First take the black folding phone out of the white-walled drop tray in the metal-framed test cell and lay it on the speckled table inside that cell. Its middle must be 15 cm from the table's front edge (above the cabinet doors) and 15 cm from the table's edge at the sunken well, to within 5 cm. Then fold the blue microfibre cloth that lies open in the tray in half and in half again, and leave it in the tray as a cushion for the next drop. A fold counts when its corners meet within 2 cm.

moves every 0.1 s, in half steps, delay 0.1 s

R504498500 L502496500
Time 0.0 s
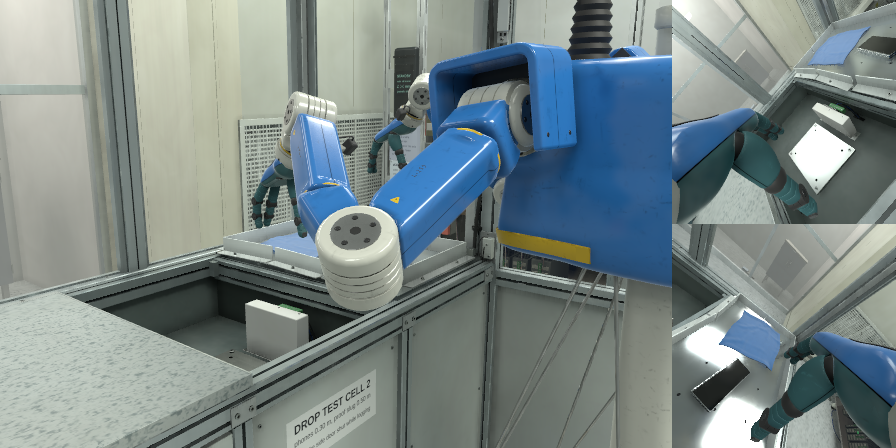C513 R534548619500600500434500575096t515488623i521606624m504606625e612555600 L477559507500600500566500425096t515512623i521394624m504394625e511548417

B500501506
B502503521
B503506536
R498496496 L500500496 B503508542
B503507536
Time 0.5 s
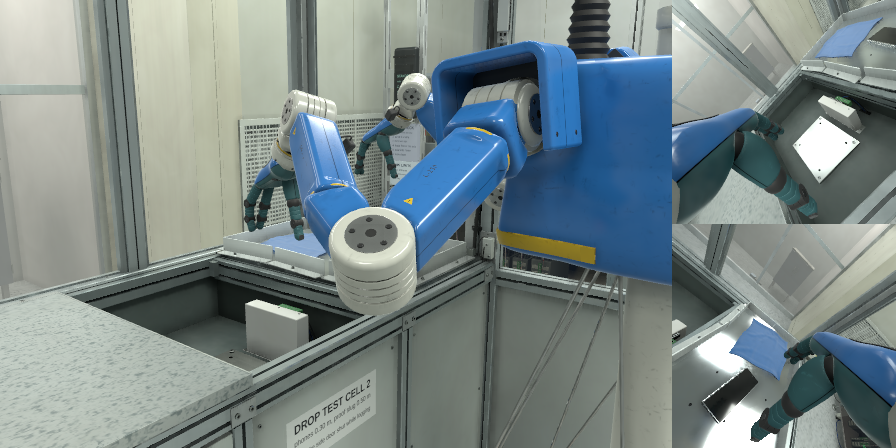C513 R523548612500600500428500570096t515488623i521606624m504606625e604555599 L475558497500600500572500430096t515512623i521394624m504394625e513548411

B502503521
B507500511
B517498513
B525497517
B522497515
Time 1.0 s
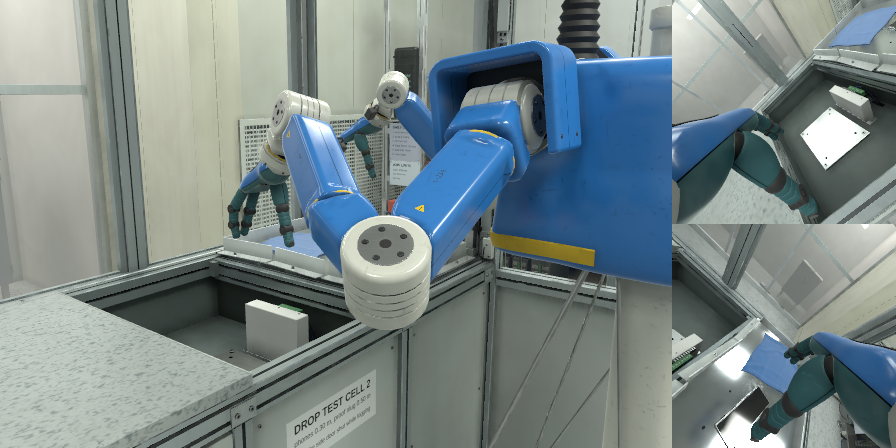C513 R508548608500600500423500564096t515488623i521606624m504606625e587555602 L470558489500600500577500437096t515512623i521394624m504394625e516548405

hold
hold
hold
hold
hold
